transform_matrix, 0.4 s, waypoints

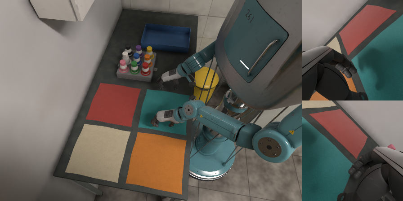R 296 -170 65, 1 -1 -100, 93 -37 1, 46, tips 15 16 124, 21 77 125, 4 77 125. L 366 26 59, 2 0 -100, -94 35 -1, 45, tips 15 -17 124, 21 -77 125, 4 -77 125. Base. Camera 506 400 885, -11 -53 -84, -98 21 0
right matrix: 0.365 0.931 0.013 0.296 0.931 -0.365 -0.006 -0.170 -0.001 0.014 -1.000 0.065; gripper: 0.046; thumb: 0.015 0.016 0.124; index: 0.021 0.077 0.125; middle: 0.004 0.077 0.125
left matrix: -0.351 -0.936 0.016 0.366 -0.936 0.351 -0.001 0.026 -0.005 -0.015 -1.000 0.059; gripper: 0.045; thumb: 0.015 -0.017 0.124; index: 0.021 -0.077 0.125; middle: 0.004 -0.077 0.125
base: 0.000 0.000 0.000

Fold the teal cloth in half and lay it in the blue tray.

right matrix: 0.378 0.926 0.015 0.292 0.926 -0.378 -0.006 -0.165 0.000 0.016 -1.000 0.015; thumb: 0.016 0.016 0.124; middle: 0.004 0.078 0.125
left matrix: -0.374 -0.927 0.012 0.365 -0.927 0.374 -0.007 0.012 0.002 -0.014 -1.000 0.019; middle: 0.004 -0.078 0.125
